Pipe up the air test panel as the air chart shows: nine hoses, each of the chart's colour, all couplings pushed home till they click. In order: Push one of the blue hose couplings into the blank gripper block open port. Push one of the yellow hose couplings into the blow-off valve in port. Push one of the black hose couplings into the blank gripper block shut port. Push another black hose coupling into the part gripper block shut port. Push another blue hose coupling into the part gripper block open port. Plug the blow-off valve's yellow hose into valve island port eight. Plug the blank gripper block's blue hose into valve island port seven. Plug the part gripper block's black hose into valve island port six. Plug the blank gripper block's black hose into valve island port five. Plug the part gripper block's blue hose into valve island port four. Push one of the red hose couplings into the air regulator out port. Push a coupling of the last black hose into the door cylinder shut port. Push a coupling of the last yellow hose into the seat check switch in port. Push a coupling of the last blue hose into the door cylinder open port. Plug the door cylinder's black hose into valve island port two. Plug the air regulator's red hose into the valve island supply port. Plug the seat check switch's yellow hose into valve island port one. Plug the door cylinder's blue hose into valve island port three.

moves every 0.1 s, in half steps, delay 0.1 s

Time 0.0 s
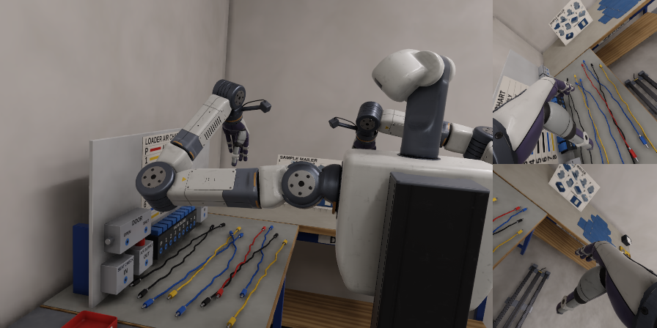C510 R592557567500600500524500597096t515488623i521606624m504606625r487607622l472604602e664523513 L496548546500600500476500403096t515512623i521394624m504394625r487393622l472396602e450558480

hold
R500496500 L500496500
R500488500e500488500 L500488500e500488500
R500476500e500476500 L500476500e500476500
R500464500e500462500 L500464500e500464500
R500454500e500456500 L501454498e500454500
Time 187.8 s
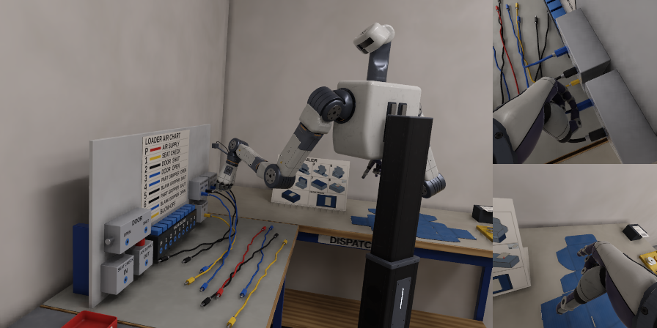C510 R667589750477593528578500562072t515488623i515605624m506543574r490540566l478539560e699578656 L473607690477585548521456588000t517461607i519449608m507454562r490456555l478458550e536574623

hold
Li503512492m500501501r500500501l501500501
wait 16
Lt502488493i503510493m500500501r500501501l501501501
Lt501497497i501500497m500500504r500502504l501502503
Lt500509499i499487499m500501510r500502507l501502506
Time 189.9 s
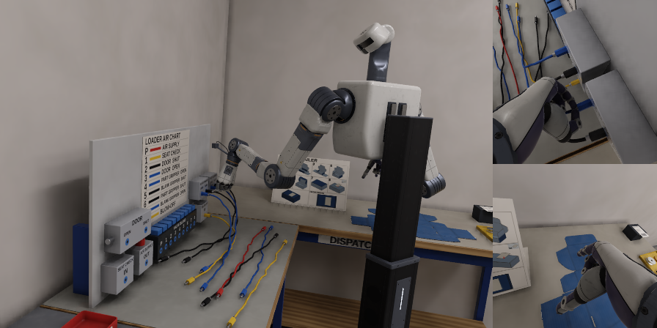C510 R667589750477593528578500562072t515488623i515605624m506543574r490540566l478539560e699578656 L474607690477585548521456587000t517462607i519449608m507455562r490457556l478458551e536574623

Lt500514500i498482500m500501507
Lt500515500i498483500m499500506l500501503
Lt500508500i499492500m500500504r500500502l500500502
Lt500502500m500500503r500500502l500500502
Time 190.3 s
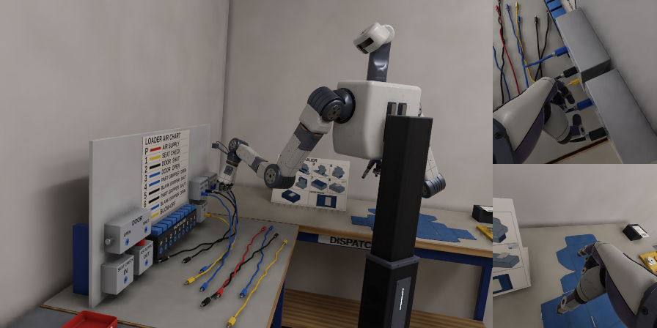C510 R668589750477593528578500562072t515488623i515605624m506543574r490540566l478539560e699578656 L474607690478585548521456587016t517475606i517431607m506456571r490459563l479460557e536574624

Li500501500
L500498497
L501494496r500501501l501500501
L502488491494500500500
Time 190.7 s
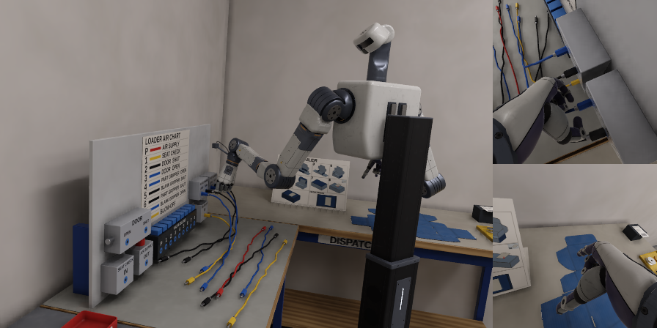C510 R667589750477593528578500562072t515488623i515605624m506543574r490540566l478539560e699578656 L474607689477585548521456587019t517477606i517430607m506456574r490459565l478460559e536574623

L505478488483500504500r500501501l500501501
L509468487474500509500
L516460485467502519500
L527456484476512524500
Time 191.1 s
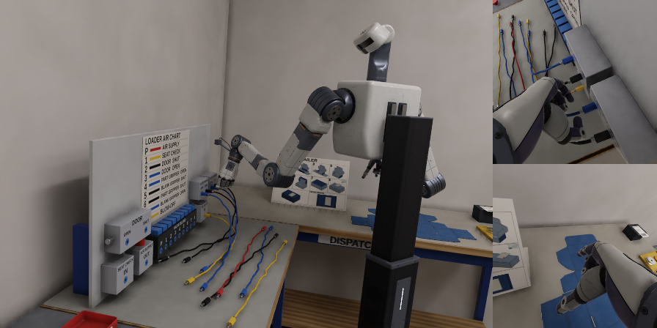C510 R667589750477593528578500562072t515488623i515605624m506543574r490540566l478539560e699578656 L475602687474589537522468592019t517476606i517430607m506456574r490460566l478461560e535573624

L542452486499530523500
L552458487509550511500e507532426
L556468494503566497500e491522428
L551480502488576492500
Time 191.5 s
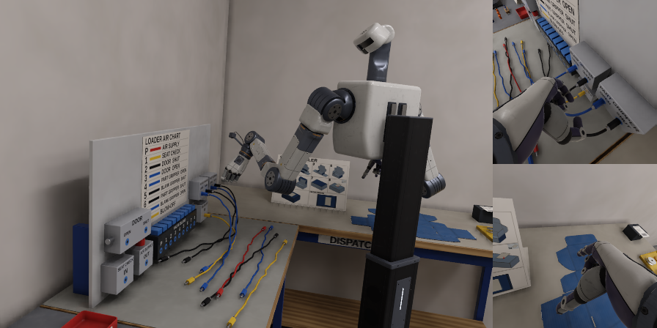C510 R668589750477593528578501562072t515488623i515605624m506543574r490540566l478539560e699578656 L485592684476587542553475581019t517476606i517430607m506456574r490460566l478461560e535577613

L546490511480580493500
L545494513479580500500
L545494513486578507500e469494451
L546494511492576512500e468494443
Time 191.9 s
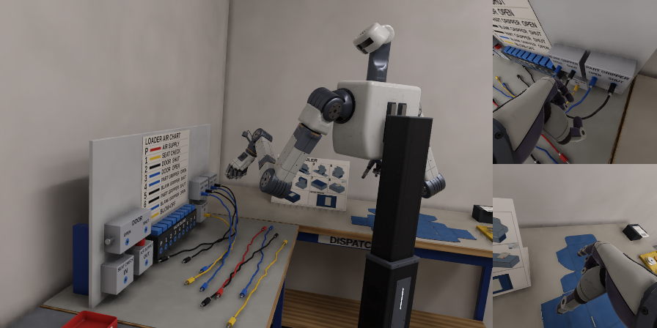C510 R667589750477593528578500562072t515488623i515605624m506543574r490540566l478539560e699578656 L494591686497592538585483550019t517476606i517430607m506456574r490460566l478461560e531577607

L546494508497574513500e469492441
L547494510499574513500e471490440
L545494513502576513500e469484438
L543494514504572514500e468480443
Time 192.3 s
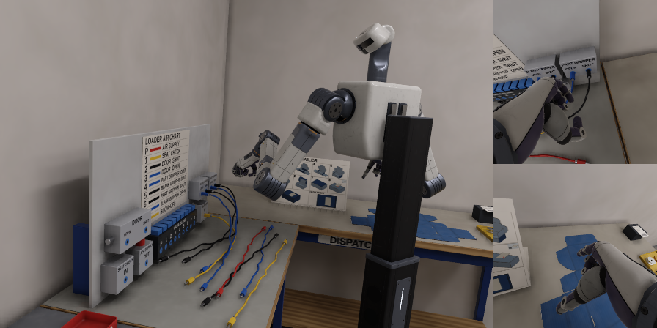C510 R668589750477593528578500562072t515488623i515605624m506543574r490540566l478539560e699578656 L504590688507594535600492501019t517476606i517430607m506456574r490460566l478461560e525576595

L538496512505562512500
L529496507505546507500
L513498503503524503500
hold
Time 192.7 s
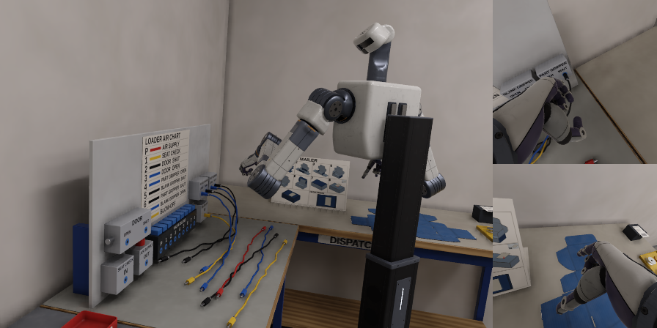C510 R668589750477593528578500562072t515488623i515605624m506543574r490540566l478539560e699578656 L511589689513594533593500463019t517476606i517430607m506456574r490460566l478461560e519572586

L499500502
hold
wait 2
L500500500
B499501503
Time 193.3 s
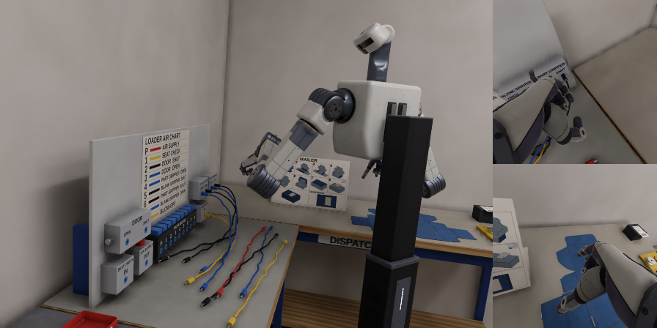C510 R668589750477593528578500562072t515488623i515605624m506543574r490540566l478539560e699578656 L511589689514593533592500462019t517476606i517430607m506456574r490460566l478461560e519572585

B497503510
B495505518
B493508526
B491510533
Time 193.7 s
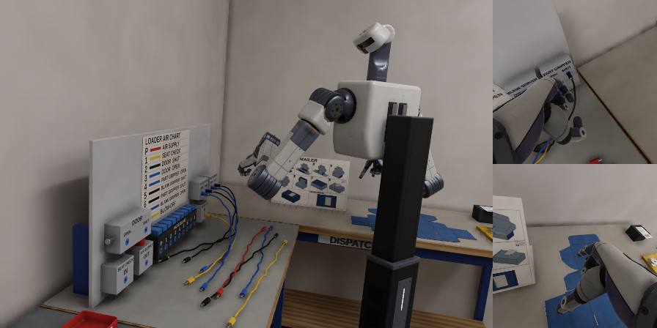C510 R662589750476593527576501565072t515488623i515605624m506543574r490540566l478539560e698578656 L508589684513593533594500465019t517476606i517430607m506456574r490460566l478461560e519572581

B488513540
B486516547
B485519554
B484522560
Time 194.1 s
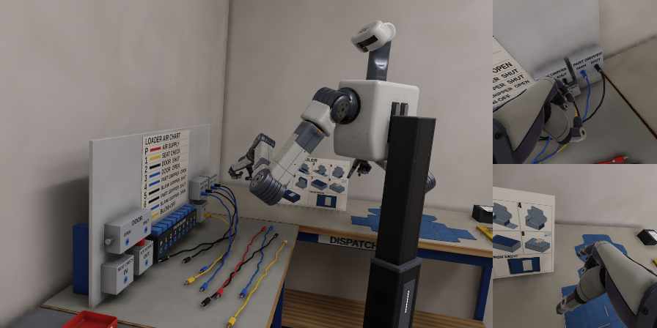C510 R643589746473593524568501574072t515488623i515605624m506543574r490540566l478539560e690578658 L498589662508593535597500476019t517476606i517430607m506456574r490460566l478461560e521572563

B483526566
B482529571
B482532576
B483536580
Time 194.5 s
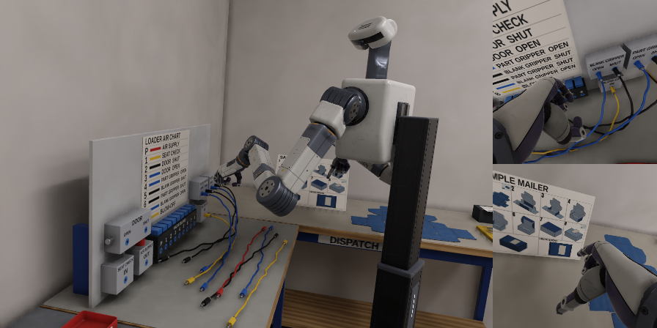C510 R610589735470593518552500585072t515488623i515605624m506543574r490540566l478539560e675578657 L484589624502593536600500496019t517476606i517430607m506456574r490460566l478461560e526572533

B484539583
B485542586
B487544587
B490545588
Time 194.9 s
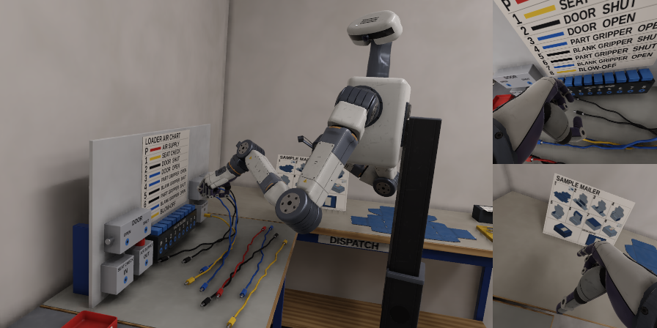C510 R571589712466593510530500595072t515488623i515606624m506543574r490540566l478539560e653578652 L475589574493593535598500519019t517476606i517430607m506456574r490460566l478461560e537572496

B493546589
B496547589
B499546588
B502544586
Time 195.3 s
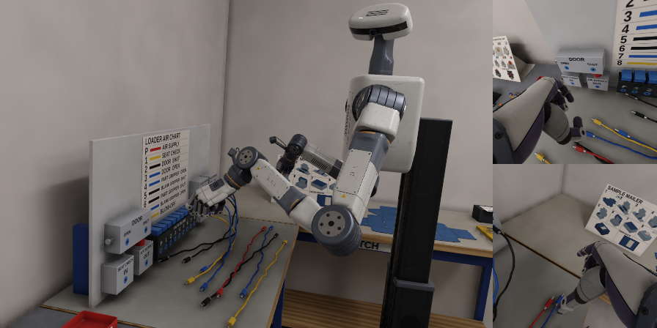C510 R531589677465593502505500600072t515488623i515606624m506543574r490540566l478539560e626578640 L473589520485593532590500544019t517476606i517430607m506456574r490460566l478461560e553572460

B504542583
B507540580
B509537576
B509533572
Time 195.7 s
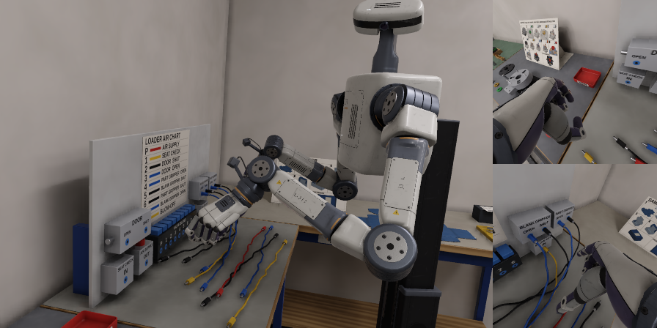C510 R499589638465593493482500598072t515488623i515605624m506543574r490540566l478539560e600578624 L479589471477593528577500563019t517476606i517430607m506456574r490460566l478461560e573572432

B510530568
B511526562
B511523555
B510519549
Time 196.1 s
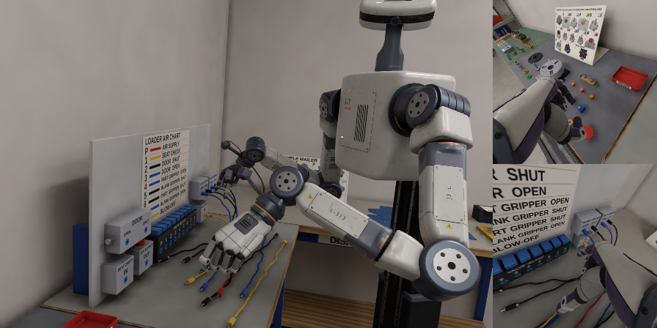C510 R478589603467594487464500593072t515488623i515605624m506543574r490540566l478539560e580578608 L490589436473593523564500577019t517476606i517430607m506456574r490460566l478461560e590572414

B509516542
B508513535
B506510527
B504506520
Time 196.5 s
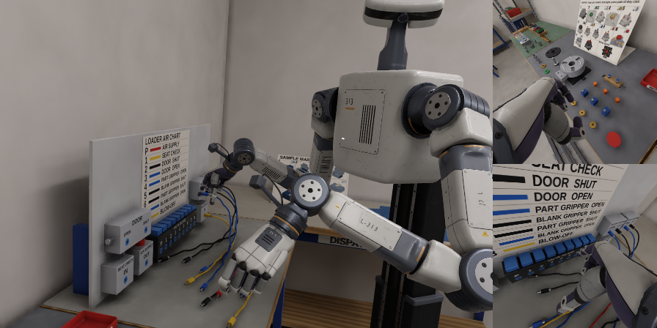C510 R468589581469593483453500588072t515488623i515605624m506543574r490540566l478539560e567578596 L499589416470593520555500584019t517476606i517430607m506456574r490460566l478461560e602572405

B503503512
hold
hold
hold
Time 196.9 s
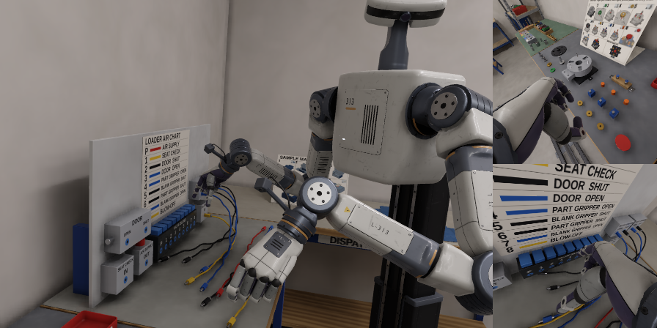C510 R465589576469593482450500587072t515488623i515605624m506543574r490540566l478539560e563578593 L501589412470593519552500585019t517476606i517430607m506456574r490460566l478461560e605572403

hold
hold
hold
hold
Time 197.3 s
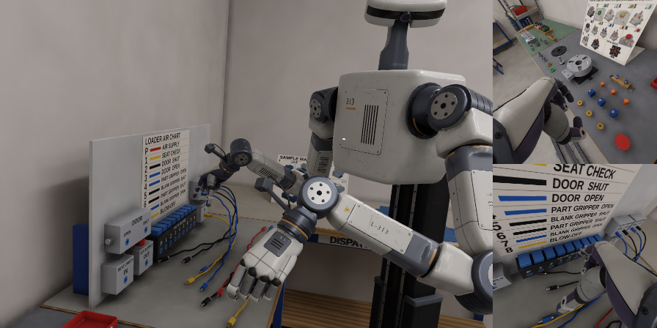C510 R465589576469593482450500587072t515488623i515605624m506543574r490540566l478539560e563578593 L501589412470593519552500585019t517476606i517430607m506456574r490460566l478461560e605572403

hold
hold
hold
hold
hold
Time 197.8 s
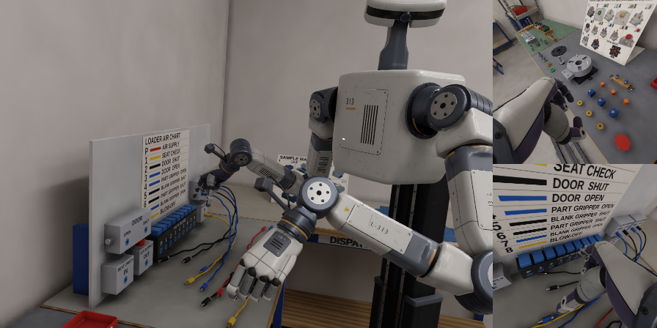C510 R465589576469593482450500587072t515488623i515605624m506543574r490540566l478539560e563578593 L501589412470593519552500585019t517476606i517430607m506456574r490460566l478461560e605572403

hold
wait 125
R502520480500490500500t500505502i500490502
R503544457500480500500t500512501i500482498
R504570432500470500500i500484496
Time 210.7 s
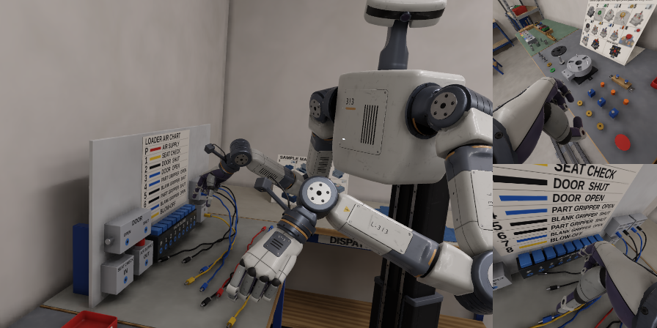C510 R465590575469593481449500586069t515489623i515603624m506543574r490540566l478539560e564578593 L501589412470593519552500585019t517476606i517430607m506456574r490460566l478461560e605572403

R502580419500466500500t500511499i500487488e521500497
R501588408500462500500t500510494i501489485e514500496
R503592406499460502500t500512487i501490489e507502495
R501594408499460502500t500511484i501490494
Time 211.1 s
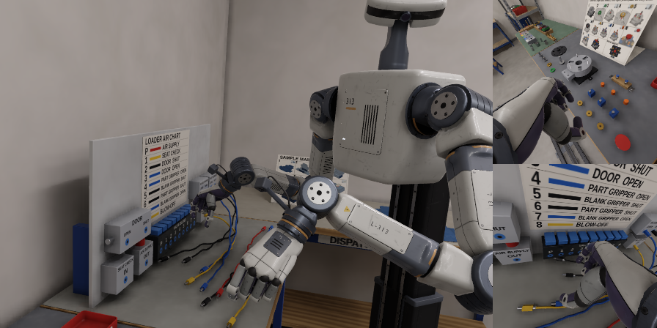C510 R466605559475594476431500572042t515505623i515580613m506543574r490540566l478539560e568578592 L501589412470593519552500585019t517476606i517430607m506456574r490460566l478461560e605572403

R502596413500460500500t501511488i501491499
R501600429500466500500t501511494i501489500
R502608446499474502500t501510498i500495500
R502592470499484502500t501510500i501496500e495506485
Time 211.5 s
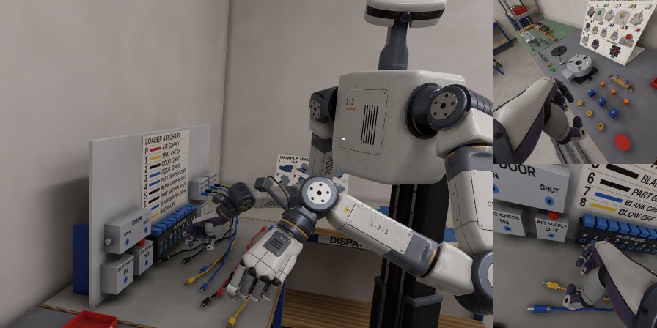C510 R466627541483594469413500550018t517521607i517566608m506543574r490540566l478539560e567580588 L501589412470593519552500585019t517476606i517430607m506456574r490460566l478461560e605572403

R502566489t501507500e495504490
R500536500t500500499i501496499
Rt500504497i502489495m500500498r500501498l501501498
Rt500501500i499500500m500501500r500501500l501500500
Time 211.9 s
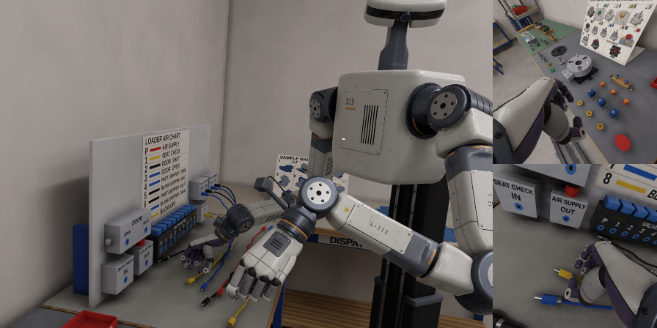C510 R467639538484593468411500545009t517529606i518563608m506543574r490540566l478539560e566581587 L501589412470593519552500585019t517476606i517430607m506456574r490460566l478461560e605572403

Rt501502500i500499500l501500500
Rt500500501i498506502m500500501r500500501l500500501
R499504504503500500500t500504500i500497501
R497514513507502495500
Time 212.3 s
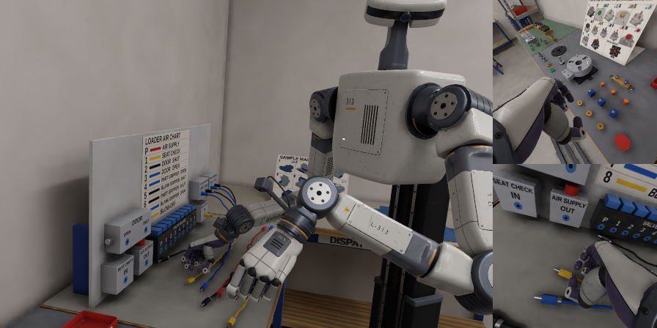C510 R467639538484593468411500545007t518531606i518561607m506544574r490541566l479539560e566581587 L501589412470593519552500585019t517476606i517430607m506456574r490460566l478461560e605572403

R497522519511502494500t500504500
R497526519511502494500t500503500
R499526513508500497500t500501500i500497499l500500499
R498524506t501507496i502492495m500500498r500500497l500500498
